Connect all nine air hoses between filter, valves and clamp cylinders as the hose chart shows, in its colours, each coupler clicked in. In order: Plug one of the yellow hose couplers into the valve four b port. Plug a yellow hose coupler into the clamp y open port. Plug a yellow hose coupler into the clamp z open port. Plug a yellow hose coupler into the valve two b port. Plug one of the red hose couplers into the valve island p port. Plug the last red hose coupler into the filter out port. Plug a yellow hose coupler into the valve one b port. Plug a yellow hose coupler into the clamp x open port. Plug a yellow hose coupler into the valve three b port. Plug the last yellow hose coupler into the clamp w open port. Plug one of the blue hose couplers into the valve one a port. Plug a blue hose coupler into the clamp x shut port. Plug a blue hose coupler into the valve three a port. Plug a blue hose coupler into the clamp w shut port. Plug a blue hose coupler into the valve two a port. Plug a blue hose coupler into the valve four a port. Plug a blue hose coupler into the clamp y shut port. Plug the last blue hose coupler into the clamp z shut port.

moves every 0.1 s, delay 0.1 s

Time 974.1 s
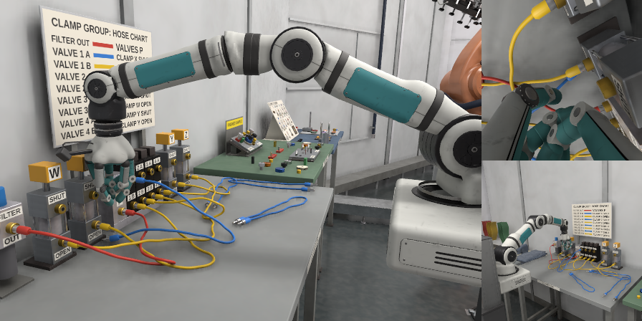C512 R425567453498600504520496598020t500486646i480506593m516522646r492511647l512503624e526487436

R501502501
R502502501
Rt500499501
hold
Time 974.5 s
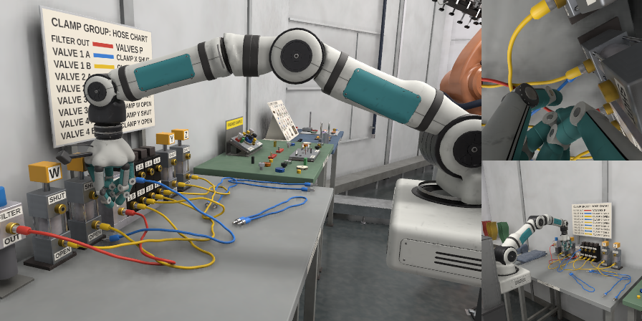C512 R425568453498600504520496598019t500487645i480506593m516522646r492511647l512503624e526488436

R501499500
Rt500501500
Rt500501499
R503498501500499501500
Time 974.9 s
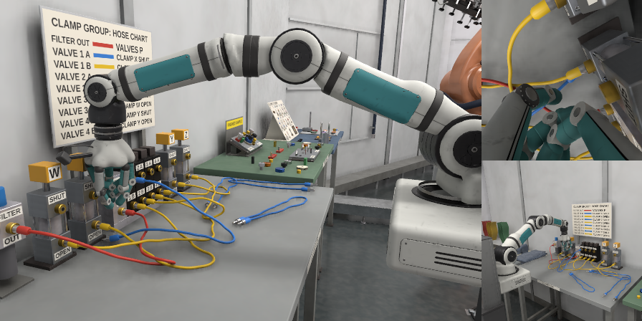C512 R424568453498600504520496598020t500487646i480506593m516522646r492511647l512503624e526488436

R506496501501498503500
R510494500501497505500
R514492500502496507500
R517492501502495508500
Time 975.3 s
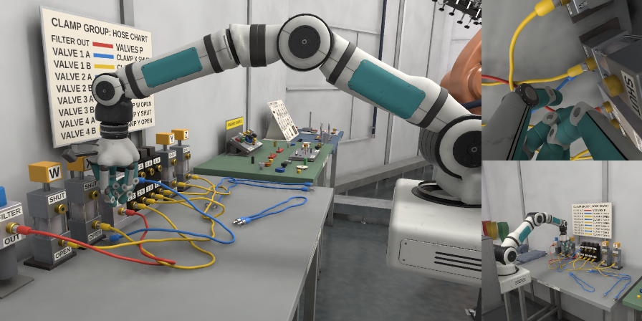C512 R428567453491599506516496599019t500487645i480506593m516522646r492511647l512503624e532478435

R518493502502494509500
R518497504502493509500
R518500506502492508500
R518501507503492507500
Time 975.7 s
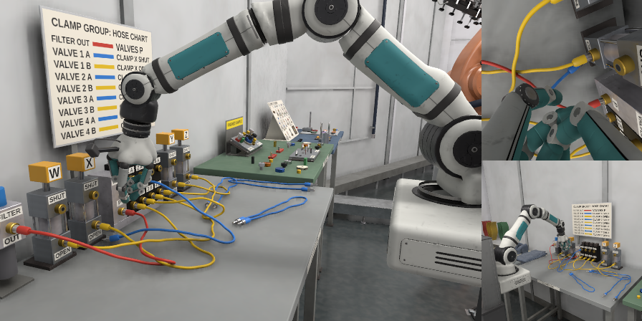C512 R435565454477597507506494600019t500487645i480506593m516522646r492511647l512503624e542465434

R518502507503492507500
R518502507502492507500
R517502508502492508500
R516501507502493507500
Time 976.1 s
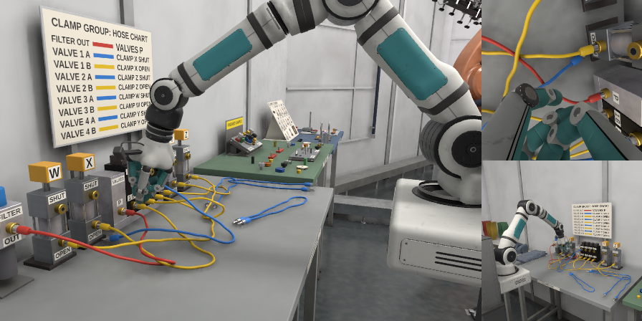C512 R442567457465593508494490599019t500487645i480506593m516522646r492511647l512503624e551458435

R514500505502494505500
R510500503501496503500
hold
hold
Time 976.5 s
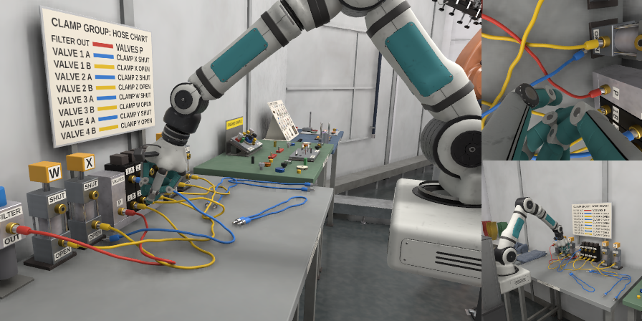C512 R445567459460591507489487599019t500487645i480506593m516522646r492511647l512503624e554455435

Rt500496500r498503500
R501499501500500501500
Rr498503500
Rt500499500
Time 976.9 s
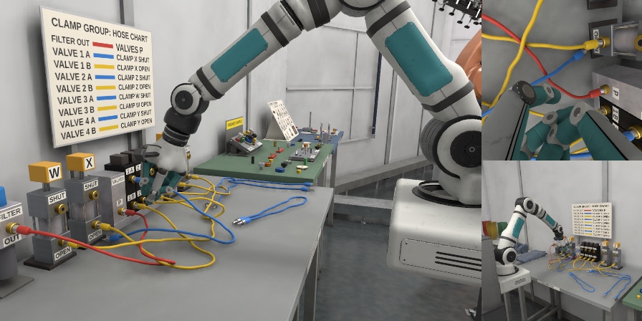C512 R445567459459591507489487599024t500484645i480506593m516522646r490514647l512503624e555455435

hold
Rt500499501
Rt500498501
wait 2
R503503499
R504508497500499501500
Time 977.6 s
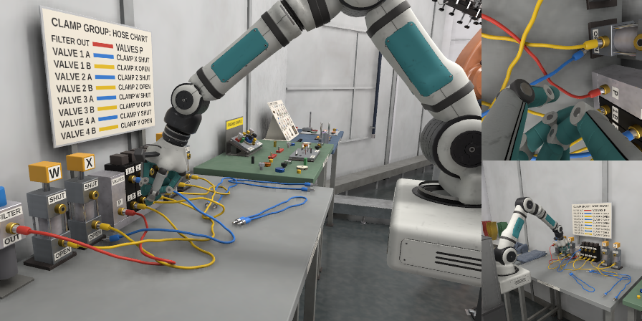C512 R445567459459591507489487599026t500482646i480506593m516522646r489514647l512503624e555455435

R505513496500499502500
R506516495500499503500
R507518495500499503500
R506517495
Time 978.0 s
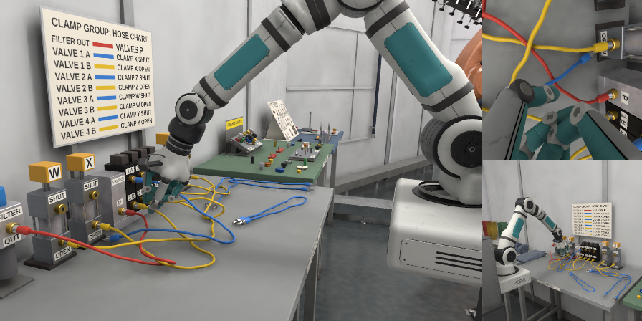C512 R447574457457590507488487598026t500482646i480506593m516522646r489514647l512503624e554456435

R504514497501499502500
R504511498
R503508499
R502507500
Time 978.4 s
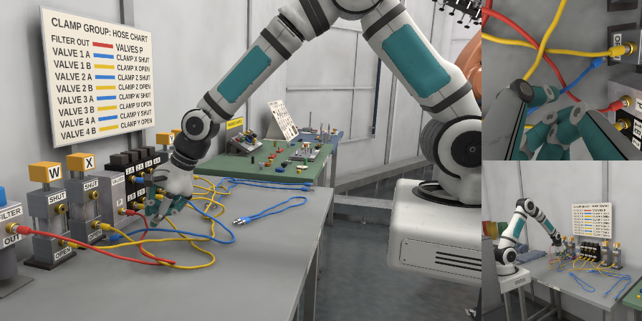C512 R448580455455589507487486598026t500482646i480506593m516522646r489514647l512503624e552457435

R502507501
R502507501
R502506500
R502504500
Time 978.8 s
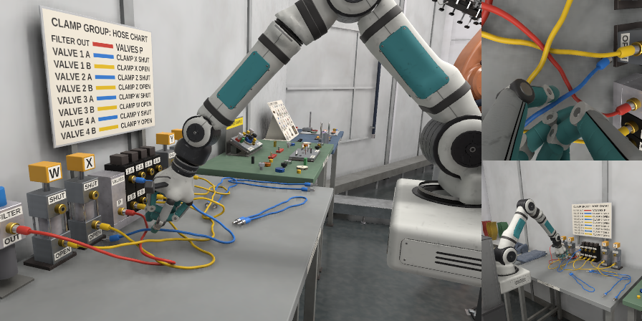C512 R448584455455589507487486598026t500482646i480506593m516522646r489514647l512503624e550458435

hold
hold
hold
hold
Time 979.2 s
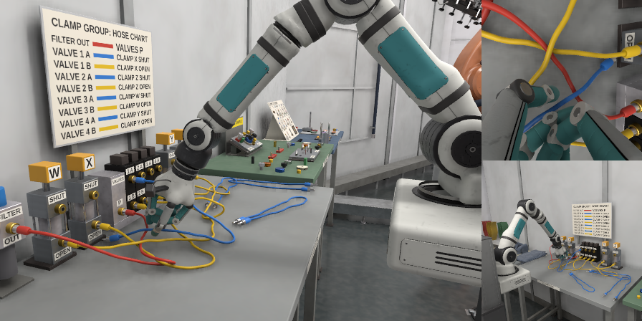C512 R449585455455589507487486598026t500482646i480506593m516522646r489514647l512503624e550459435

hold
hold
hold
hold
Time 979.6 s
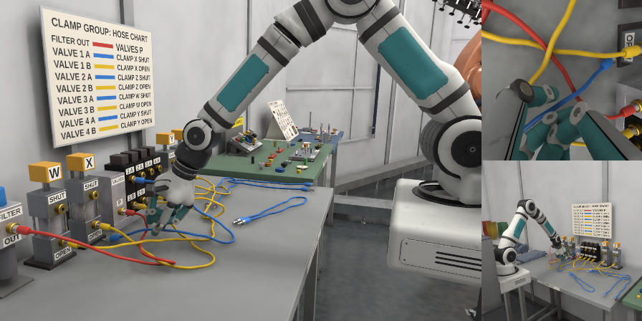C512 R449584455455589507487486598026t500482646i480506593m516522646r489514647l512503624e550459435

hold
hold
hold
hold
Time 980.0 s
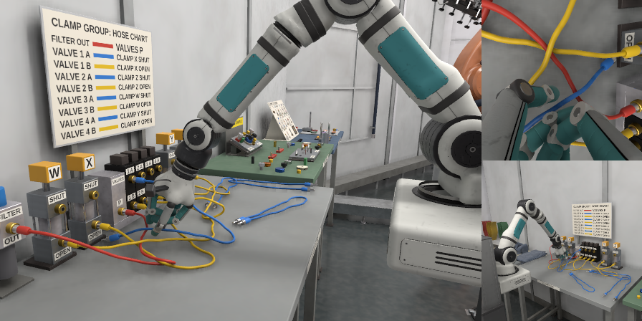C512 R449584455455589507487486598026t500482646i480506593m516522646r489514647l512503624e550459435

Rt500510500r505493499
hold
Rr505493499
Rr504495499
hold
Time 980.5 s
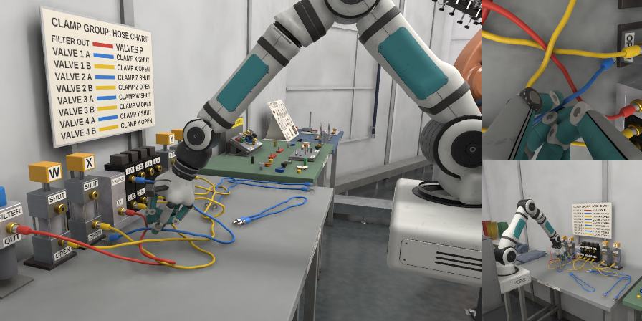C512 R449584455455589507487486598016t500490647i480506593m516522646r493509647l512503624e550459435

hold
hold
Rt500504498
Rt500505498
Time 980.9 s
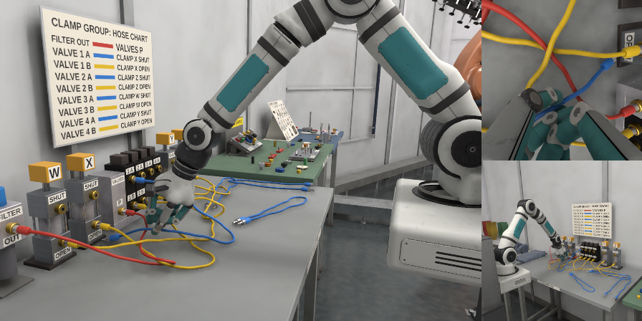C512 R449584455455589507487486598015t500489648i480506593m516522646r494507647l512503624e550459435

Rt500505497
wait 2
R504498500
R507497500
R511496499
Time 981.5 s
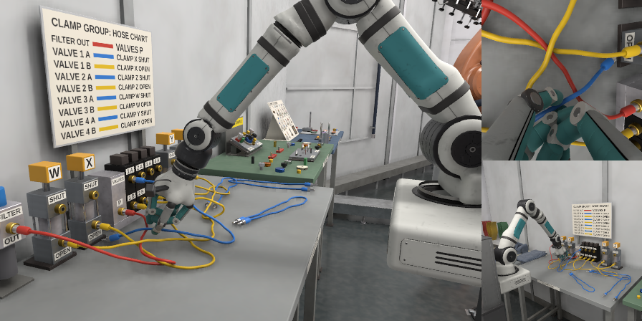C512 R449584455455589507487486598015t500489647i480506593m516522646r494507647l512503624e551458435

R515495498
R517493498
R516490497500499500500
R515487495500497501500
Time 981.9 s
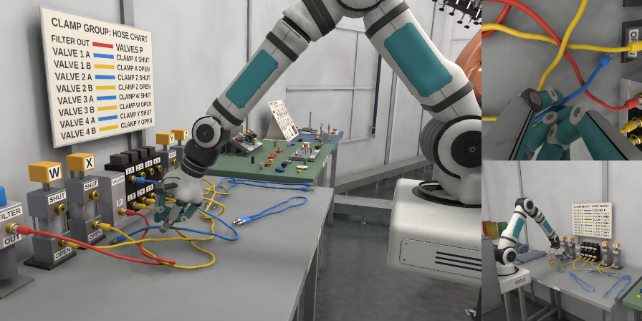C512 R455582454454589507487486598015t500489648i480506593m516522646r494507647l512503624e556454434

R514483494499495502500
R513480494500494502500
R512479493500493502500
R510480491500492502500
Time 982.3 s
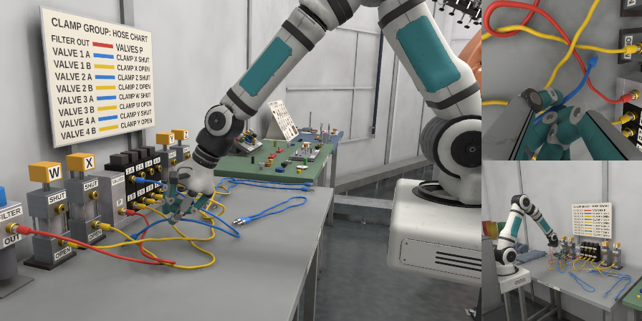C512 R461575451452587504480485597015t500489648i480506593m516522646r494507647l512503624e565449433

R508482490500491502500
R507486489500489501500
R506489489500488500500
R504490489499489500500
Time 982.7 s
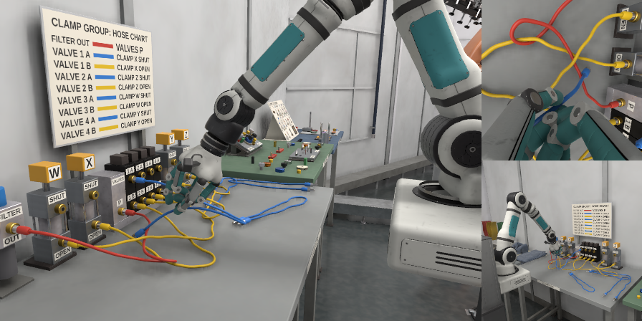C512 R464568446450586496466484593015t500489647i480506593m516522646r494508647l512503624e571446432

R503490489499490500500
R503492492500492500500
R503496496500495500500
R502498499
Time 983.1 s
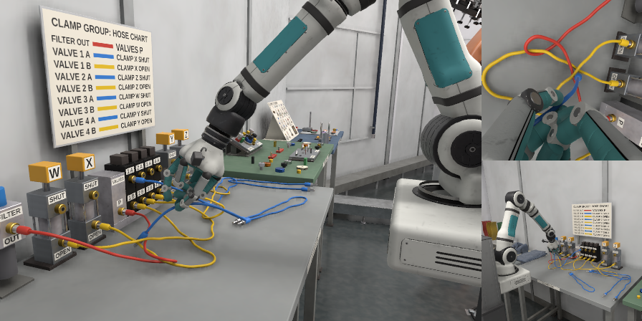C512 R465565441451586489454484587015t500489647i480506593m516522646r494508647l512503624e572445431

R502499500499499500500
hold
R501499501500500500500
hold
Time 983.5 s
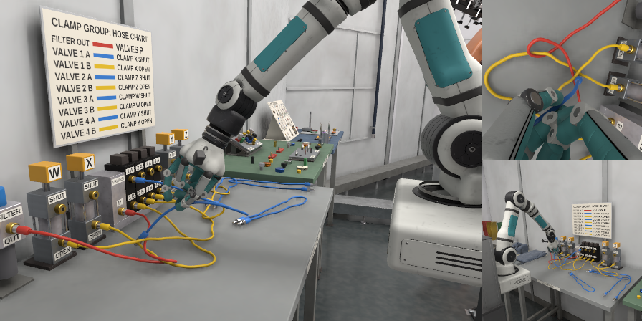C512 R465565441451586488452485587015t500489647i480506593m516522646r494508647l512503624e572445431

hold
hold
hold
hold
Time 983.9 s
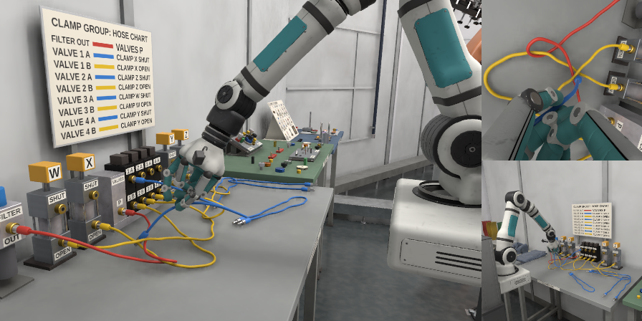C512 R465565441451587488453485587015t500489647i480506593m516522646r494508647l512503624e572445431

R503496500
R505493501
R508489502
R511486502
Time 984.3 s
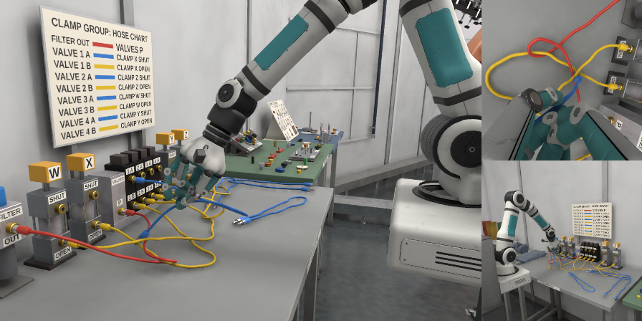C512 R466563441451587488453485587015t500489647i480506593m516522646r494508647l512503624e575444431

R512484501500499500500
R512483500500498500500
R510482496500494500500
R509482491500491500500
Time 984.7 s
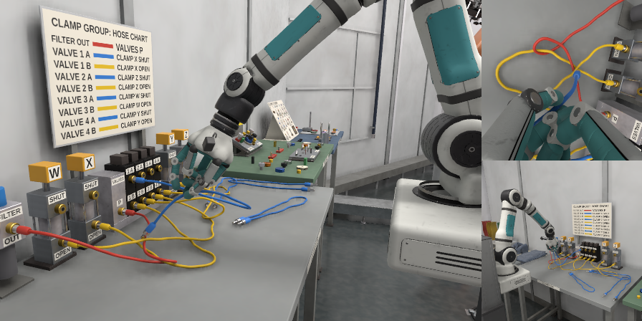C512 R470556441451586487450485585015t500489647i480506593m516522646r494508647l512503624e582442430

R507483486500488500500
R505486482500486500500
R504490479500486500500
R503495476500486500500
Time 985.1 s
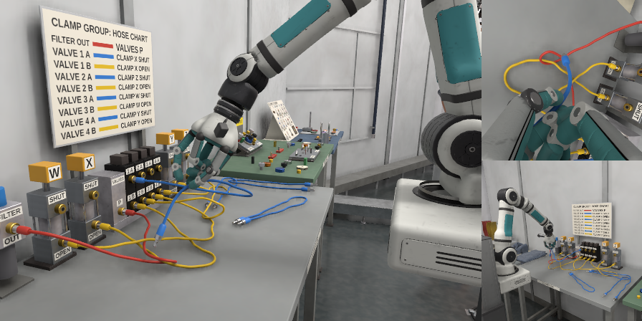C512 R473550434455586479435484574015t500489647i480506593m516522646r494508647l512503624e586441428

R503499473500485500500
R503501473500485499500
R503501473500485499500
R503502473500486500500
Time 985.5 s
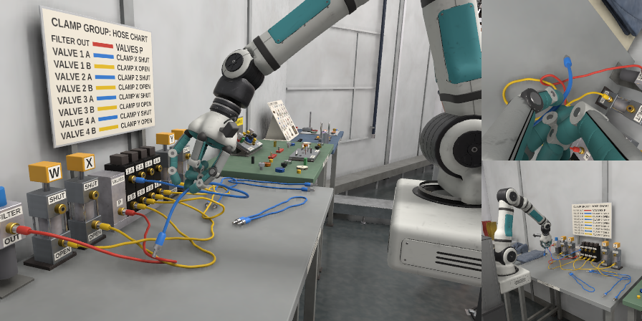C512 R474550422461587470420485558015t500489647i480506593m516522646r494508647l512503624e583442427

R503503473500486500500
R502505474500487499500
R501509476500489499500
R501513479501491499500
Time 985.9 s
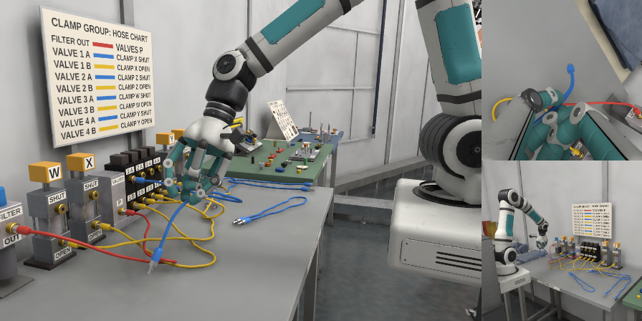C512 R474552409469588463410485540015t500489647i480506593m516522646r494508647l512503624e579443426

R501516481501493499500
R500516483501494500500
R500513488501495500500
R501508493
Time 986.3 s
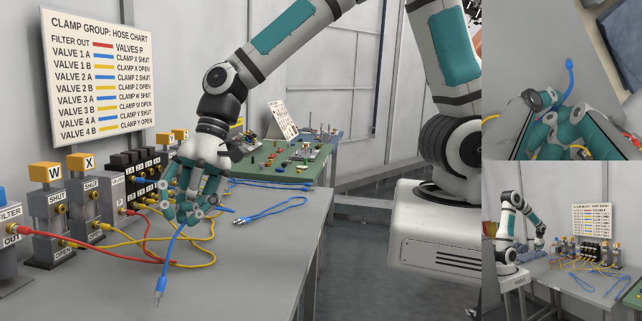C512 R474559401474589462406485530015t500489647i480506593m516522646r494508647l512503624e573445424

R502502497500499500500
hold
hold
R501499501
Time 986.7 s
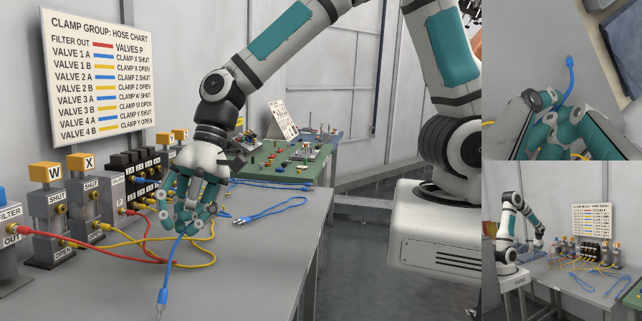C512 R474561400475589462405486529015t500489647i480506593m516522646r494508647l512503624e572445424

hold
hold
hold
hold
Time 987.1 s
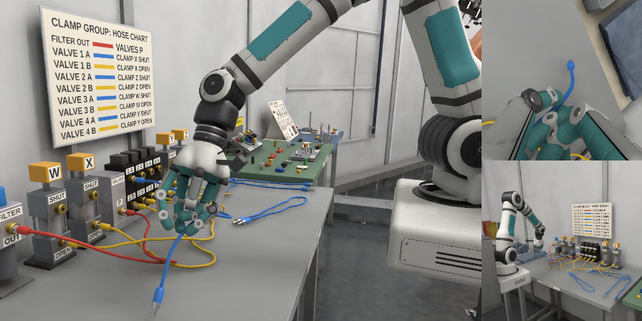C512 R474561400475589462405486529015t500489647i480506593m516522646r494508647l512503624e572445424

hold
hold
hold
hold
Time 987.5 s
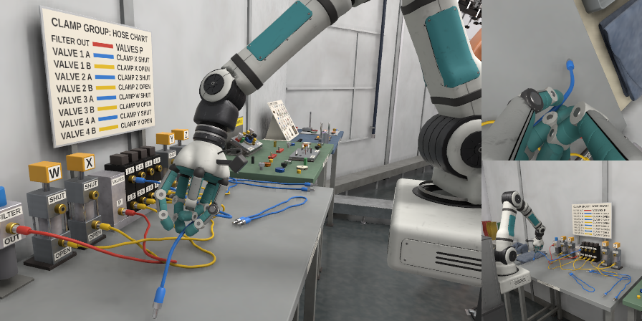C512 R474561400475589462405486529015t500489647i480506593m516522646r494508647l512503624e572445424

hold
hold
R501499500
R501500500
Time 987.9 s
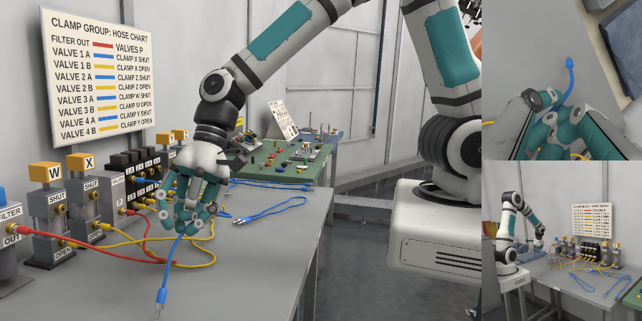C512 R474561400475589462405486529015t500489647i480506593m516522646r494508647l512503624e572445424

R502502501
R503506502
R504512503
R505517505
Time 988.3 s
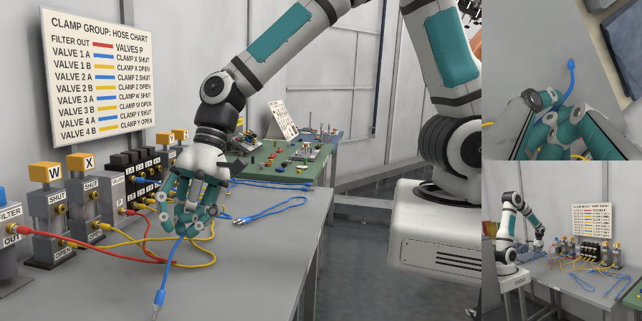C512 R474563400475589462405486529015t500489647i480506593m516522646r494508647l512503624e571446424

R506519506
R506519507
R507519508499500499500
R507518510
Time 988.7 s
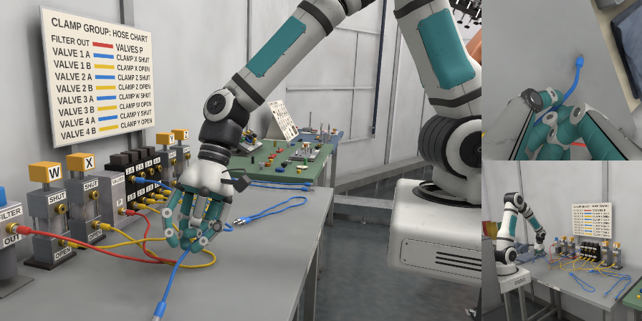C512 R476571402475589462405486529015t500489647i480506593m516522646r494508647l512503624e568447425

R508518510
R508517510500500499500
R508517510
R507516509499500499500
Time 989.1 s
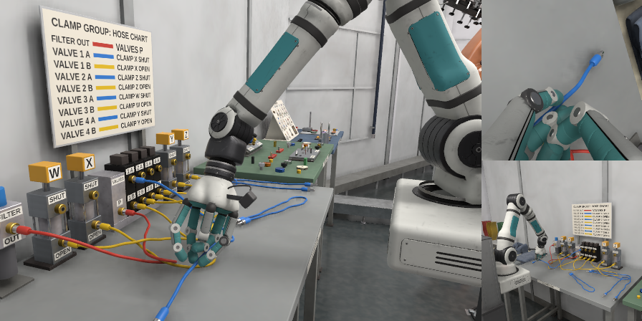C512 R479581407477589461405488529015t500489647i480506593m516522646r494508647l512503624e562450427

R506514508499500499500
R505512506
R503510504500501499500
R502509503
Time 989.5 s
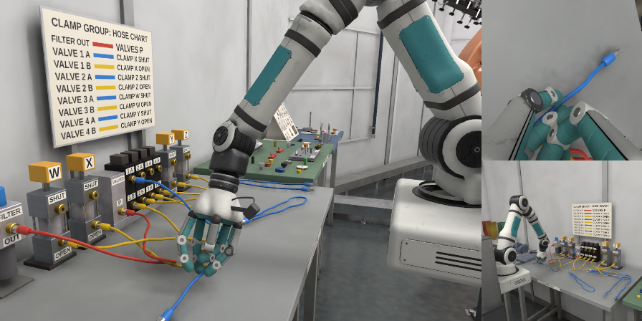C512 R481587410478589460405490529015t500489647i480506593m516522646r494508647l512503624e558452429

R502506502499500500500
R502503501
R502501501500500500500
hold
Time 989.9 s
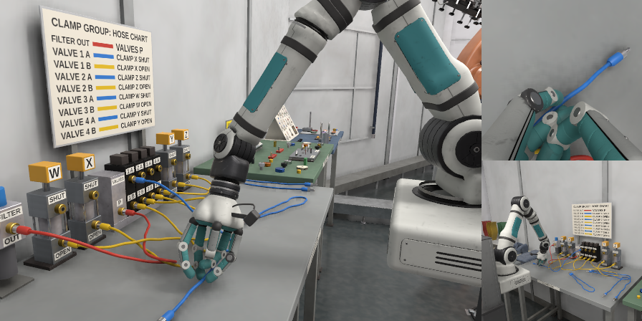C512 R481590410479589459405490529015t500489647i480506593m516522646r494508647l512503624e557453429

hold
Rt500494500r496506501
hold
Rt500496499r496505500
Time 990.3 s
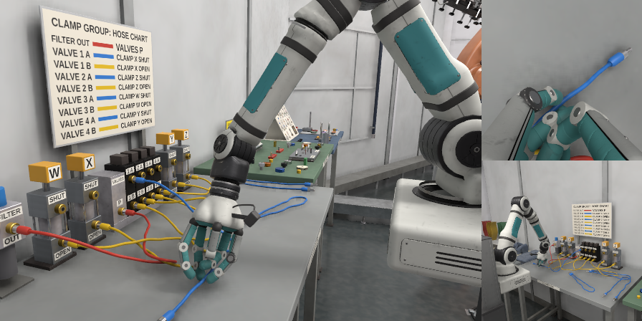C512 R482590410479589459405490529020t500486647i480506593m516522646r492511647l512503624e557453429

Rt500501497r498502499
hold
hold
Rt500500501
Rt500499501
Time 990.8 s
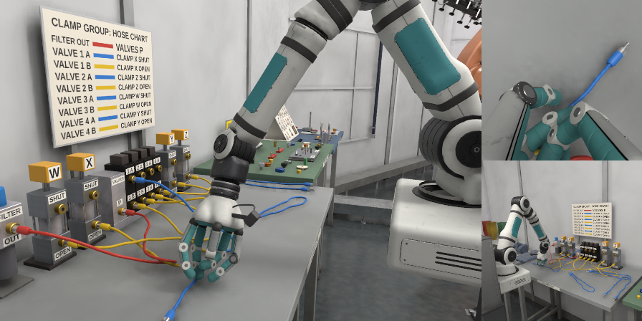C512 R482590410479589459405490529022t500486645i480506593m516522646r490513646l512503624e557453429

Rt500498502
Rt500498501
Rt500498501
hold
R501498500
R499495499500498500500
R497492496500497500500
R495490492500496500500
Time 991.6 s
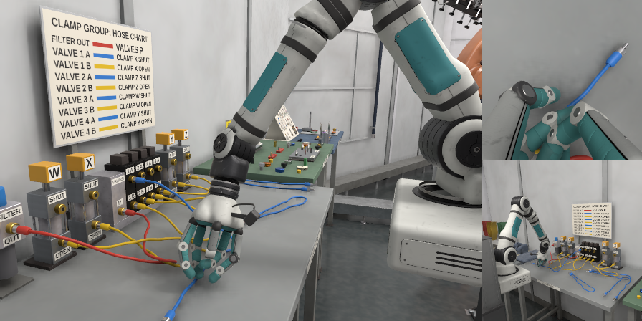C512 R481589410479589459404491527023t500484646i480506593m516522646r490513646l512503624e557453429

R493489489500494500500
R491492486500492500500
R491497483500492500500
R490500482499492500500
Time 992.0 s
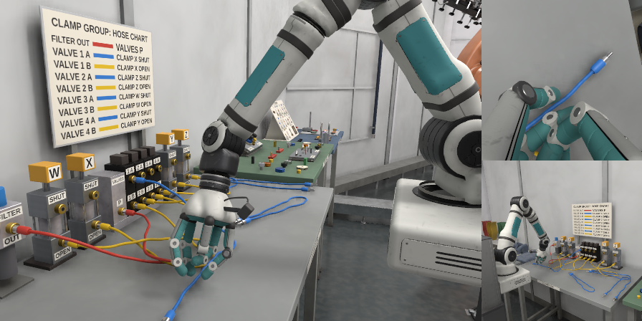C512 R477585404484589458402491518023t500484646i480506593m516522646r490513646l512503624e555454427

R490501482499491500500
R491503483500492500500
R492504483500493501500
R494504487500494501500
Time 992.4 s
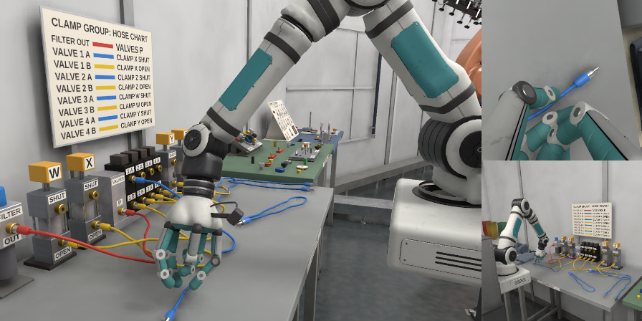C512 R473587396490589456401491506023t500484646i480506593m516522646r490513646l512503624e550458424

R496503491500496500500
R498501496500498500500
hold
hold
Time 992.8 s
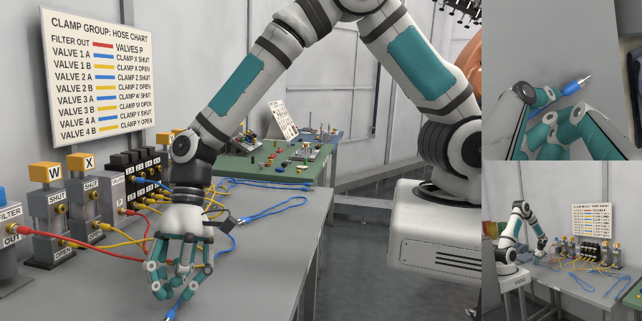C512 R471588392492589455400491500023t500484646i480506593m516522646r490513646l512503624e548460423

R501500499499499500500
R500501498499498500500
R499503498500497500500
R499504497500497501500
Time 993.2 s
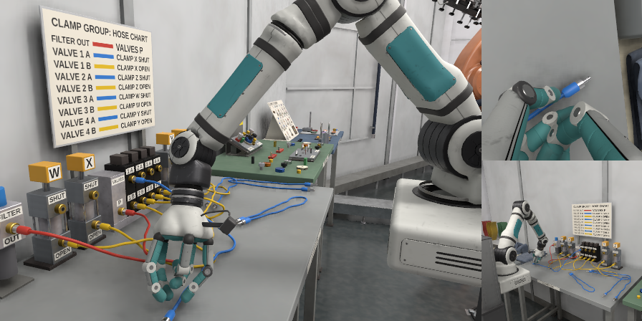C512 R470589392493589455400491498023t500484646i480506593m516522646r490513646l512503624e546461422

R499504496500497501500
R499504497500497500500
R500503499
R500503500
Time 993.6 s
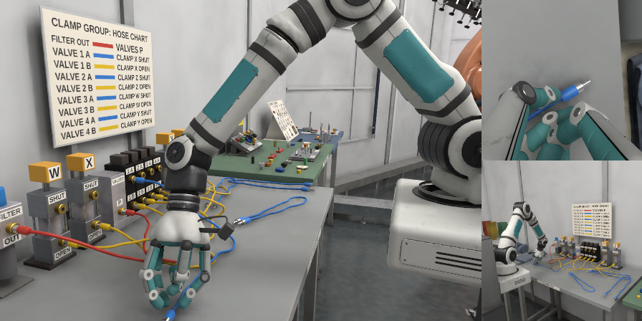C512 R469591390495589454401491494023t500484646i480506593m516522646r490513646l512503624e544463422

R501502500
R501502500
R502502501
R501501501
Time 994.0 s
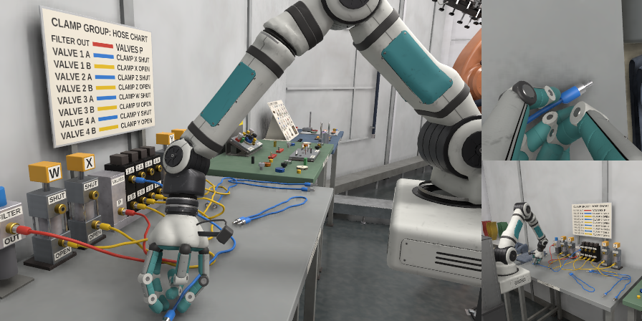C512 R469593390495589454401491494023t500484646i480506593m516522646r490513646l512503624e543463422

hold
Rr499500501
hold
Rr498500502
Rr498501502
R502500499r497501502
Rr496502502
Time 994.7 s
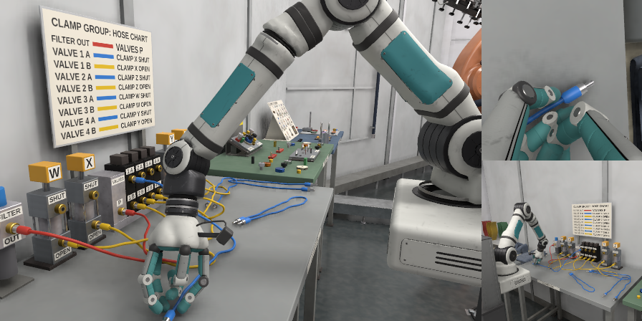C512 R469593390495589454401491494023t500484646i480506593m516522646r491512647l512503624e543463422

Rr496503502
R502500499r495504501
hold
Rr495504501
Rt500508500r498502501
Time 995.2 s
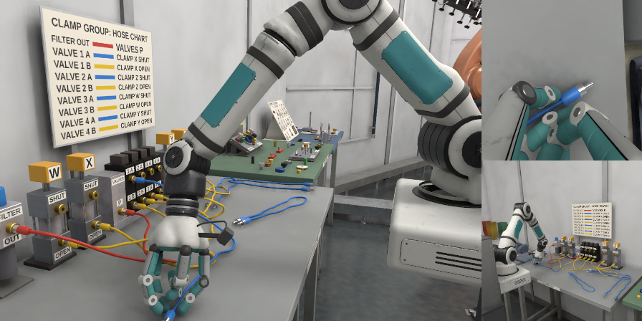C512 R469593390495589454401491494024t500484646i480506593m516522646r490513646l512503624e543463422

Rr505493499
hold
hold
Rr503496499
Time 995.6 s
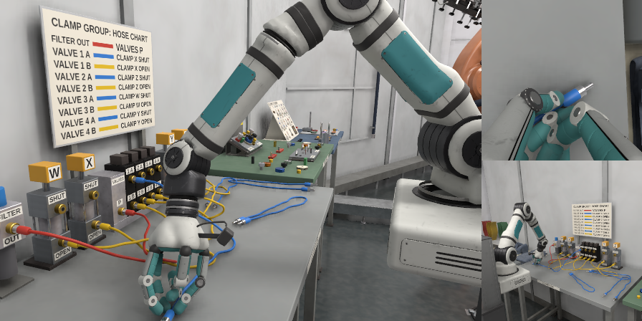C512 R469593390495589454401491494016t500491647i480506593m516522646r493509646l512503624e543463422

Rr503496499
hold
Rr504496499
Rt500508495r504496499
